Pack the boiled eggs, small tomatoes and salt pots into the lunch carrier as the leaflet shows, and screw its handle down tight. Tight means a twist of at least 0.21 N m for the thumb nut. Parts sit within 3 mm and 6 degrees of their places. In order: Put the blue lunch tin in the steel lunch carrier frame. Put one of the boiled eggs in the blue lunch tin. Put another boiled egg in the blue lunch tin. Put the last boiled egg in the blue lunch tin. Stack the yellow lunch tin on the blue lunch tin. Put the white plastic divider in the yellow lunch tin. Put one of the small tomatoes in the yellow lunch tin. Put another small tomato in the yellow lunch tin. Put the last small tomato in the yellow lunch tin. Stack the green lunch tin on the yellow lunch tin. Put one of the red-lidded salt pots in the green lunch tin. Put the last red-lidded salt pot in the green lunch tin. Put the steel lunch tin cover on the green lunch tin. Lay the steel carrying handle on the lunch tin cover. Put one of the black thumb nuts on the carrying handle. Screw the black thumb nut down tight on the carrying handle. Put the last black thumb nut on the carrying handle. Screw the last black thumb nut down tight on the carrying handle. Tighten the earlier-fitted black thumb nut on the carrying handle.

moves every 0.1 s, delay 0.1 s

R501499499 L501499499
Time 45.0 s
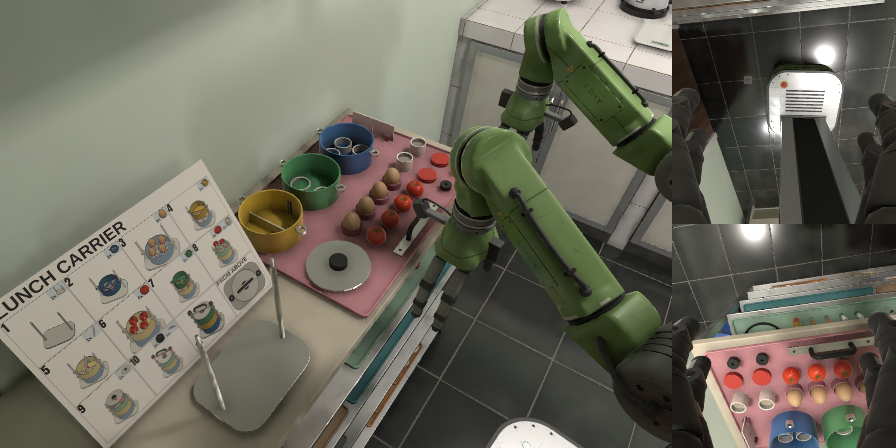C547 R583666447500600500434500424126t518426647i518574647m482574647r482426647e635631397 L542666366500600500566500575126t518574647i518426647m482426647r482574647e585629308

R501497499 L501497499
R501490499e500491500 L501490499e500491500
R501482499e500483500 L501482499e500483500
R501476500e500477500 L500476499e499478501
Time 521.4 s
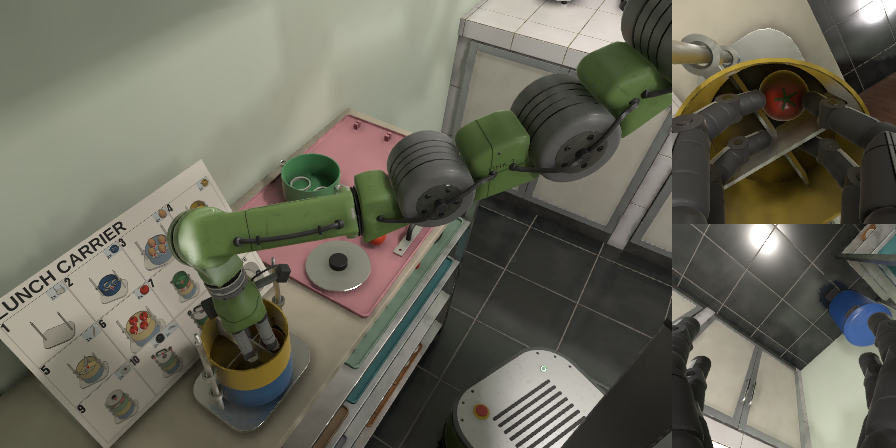C547 R676670529499600500401499488126t518426647i518574647m482574647r482426647e677625454 L464691358520598499538491408028t519522646i518478646m482481645r482519645e526613370

L501498500r500501500
L501493499
L501488499
L501482499t500501500m500497501r500502501
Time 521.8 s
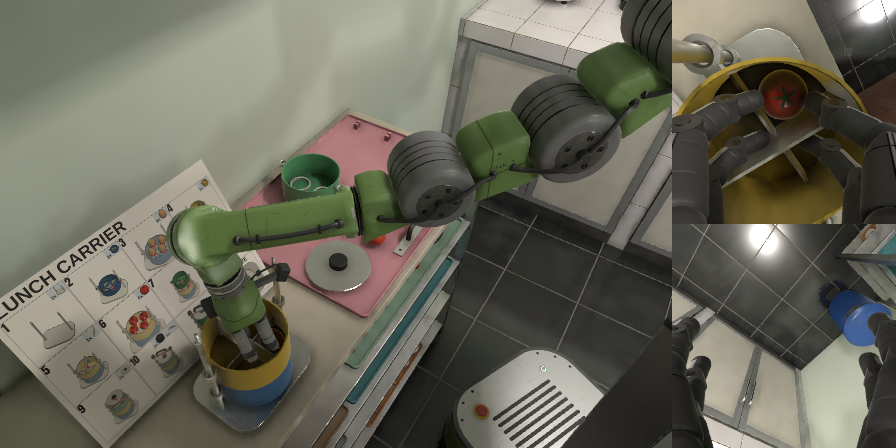C547 R676670529499600500401499488126t518426647i518574647m482574647r482426647e677625454 L464690358520598499538491408030t519522646i518476646m482480645r482520645e526613370

L501477500500500502500
L501473500501501507500r500503501
L503473500501502511500e526512502
L504474499502503513500t500501500m500498500
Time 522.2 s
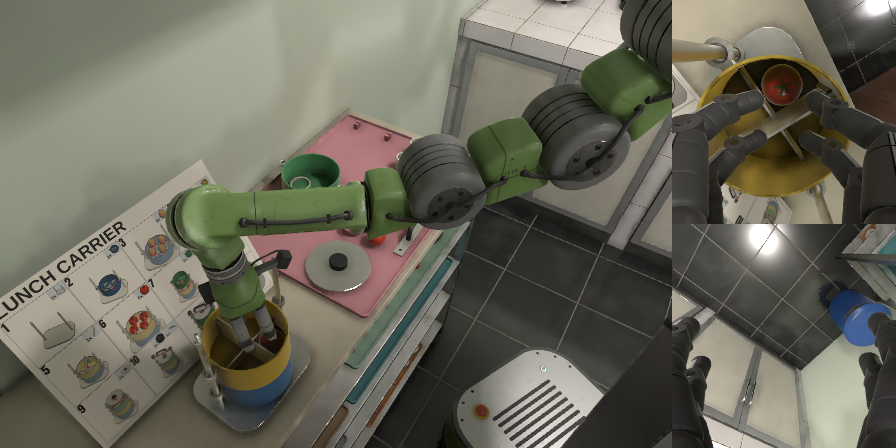C547 R676670529500600500401500488126t518426647i518574647m482574647r482426647e677625454 L463681358513599499538494408031t519523646i518476646m482478646r482522646e530615370

L504478499502503511500r500502500
L503487499501501507500
L502495500m500499501
L501499500500500500500r500501501
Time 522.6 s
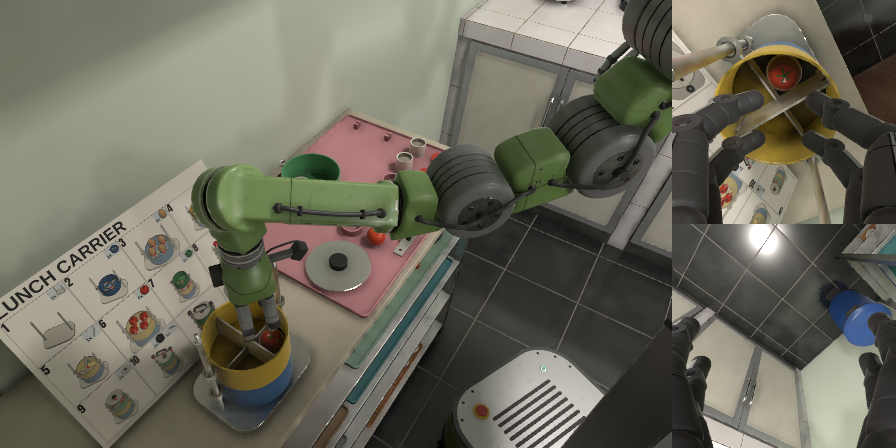C547 R677670529499600500401499488126t518426647i518574647m482574647r482426647e677625454 L464674358499600500536501407032t519524646i518476646m482476646r482524646e540619371

hold
L500497500
L502484500
L502469501
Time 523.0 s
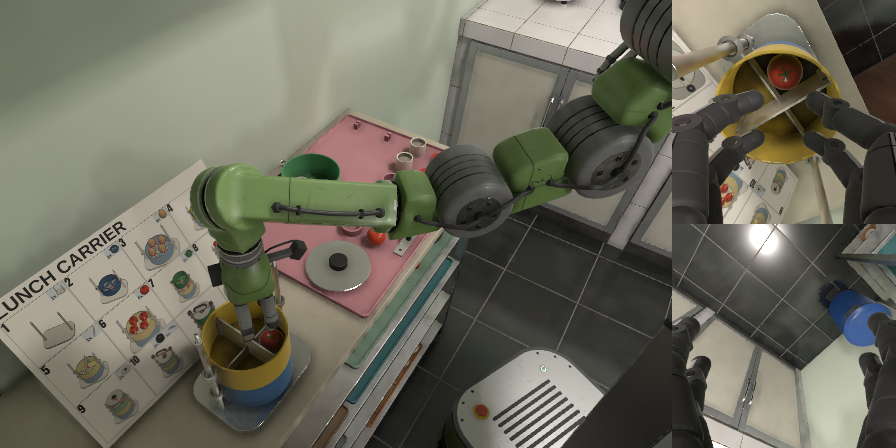C547 R676670529500600500401499488126t518426647i518574647m482574647r482426647e677625454 L464673358500600500536500407032t519524646i518476646m482476647r482525647e540619371

L502458501
L502455502t500503501i500496501m500497500r500503500
L507460508500497499500t500509501i500490501m500491500r500508500
L514468517500493498500t500509501m500491500r500509500
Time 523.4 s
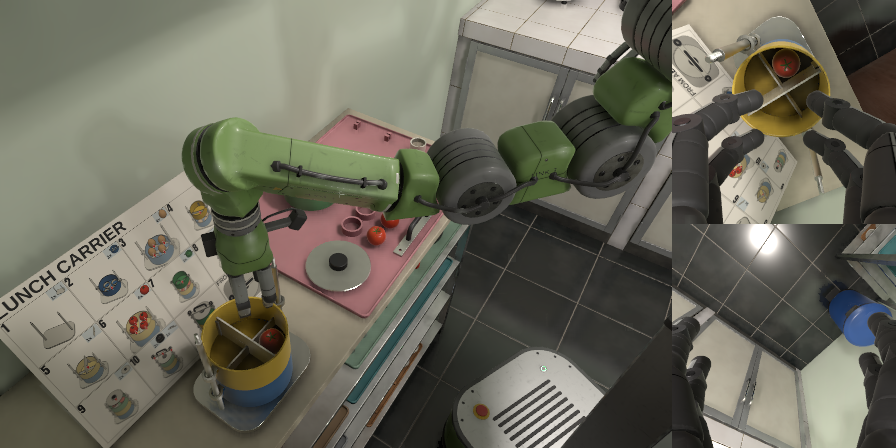C547 R676670529499600500401499488126t518426647i518574647m482574647r482426647e677625454 L464656359499600500536501407035t519526647i518475646m482474647r482526647e539613371

L524482531500488498500t500507500i500493500e518488514
L531492541500484497500e527491519
L536499546500482497500e530493519
L536500547500481497500e529495518
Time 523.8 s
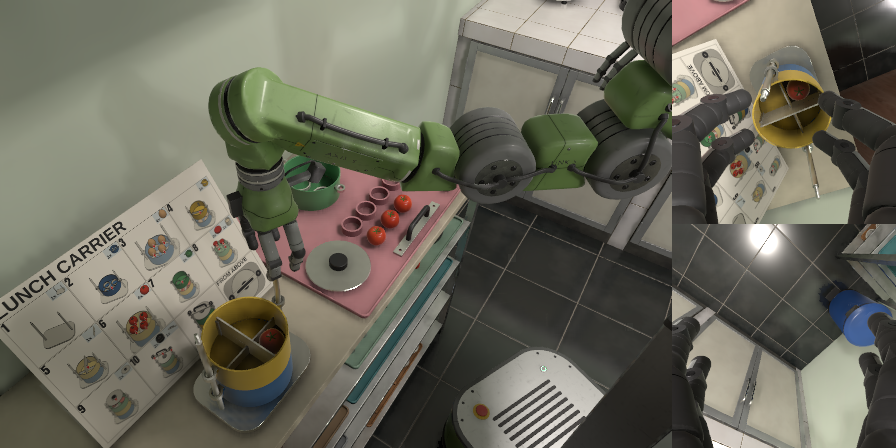C547 R676670529500600500401500488126t518426647i518574647m482574647r482426647e677625454 L474650373501600500552499415052t519534647i518466647m482467647r482534647e546608376

L535505546501481496500e527501516
L533510544501481496500
L532517543501482496500
L532522542501484497500
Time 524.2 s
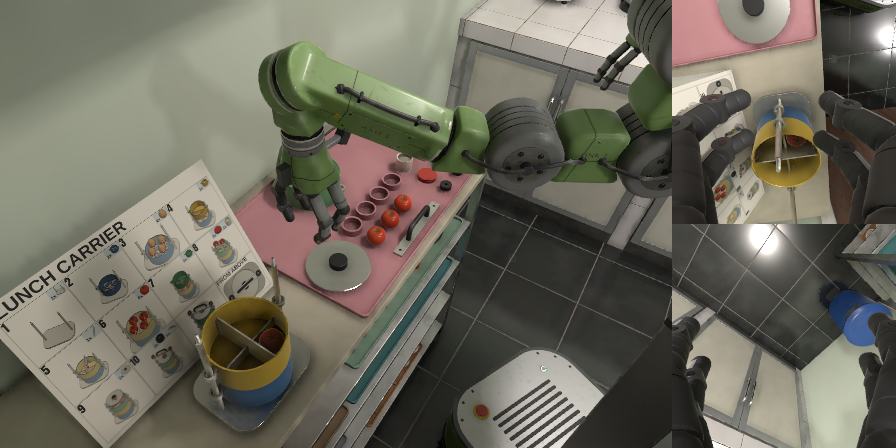C547 R676670529499600500401499488126t518426647i518574647m482574647r482426647e677625454 L487652392504600501573498432052t519534647i518466647m482466647r482534647e557609383

L531528540501485497500e522522509
L530532536501486498500
L528536534501486498500
L526538532502487498500
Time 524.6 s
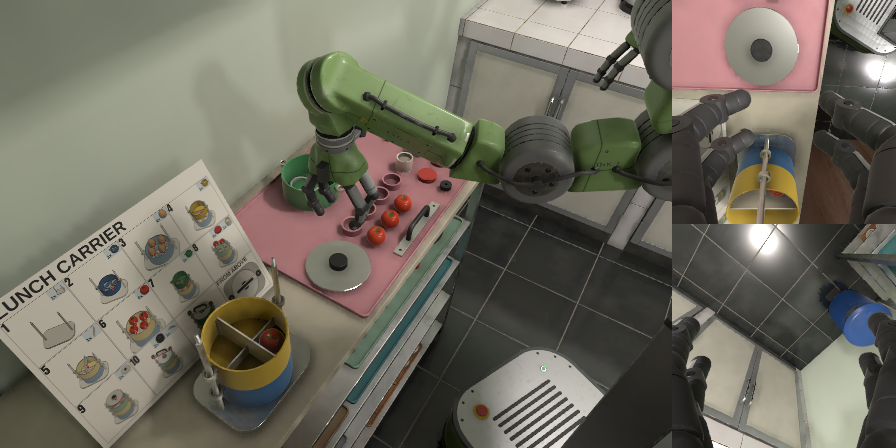C547 R676670529499600500401499488126t518426647i518574647m482574647r482426647e677626454 L499664408507600503586496449052t519534647i518466647m482466647r482534647e566619387

L525539533502487498500
L525538535502487498500
L525537534502487499500
L525538530502487499500
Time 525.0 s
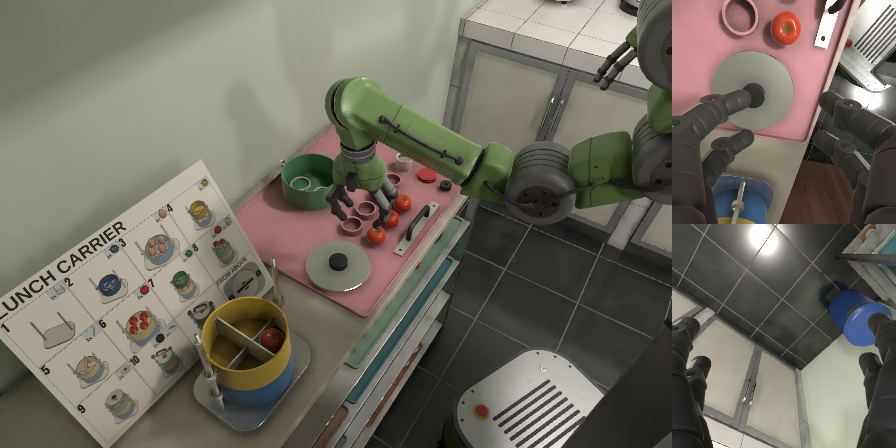C547 R676670529499600500401499488126t518426647i518574647m482574647r482426647e677626454 L509680423509599506594494466052t519534647i518466647m482466647r482534647e573632389

L521537524502489499500e514515499
Re500498500 L516535517502492499500e510511499
L509529510
L503522504
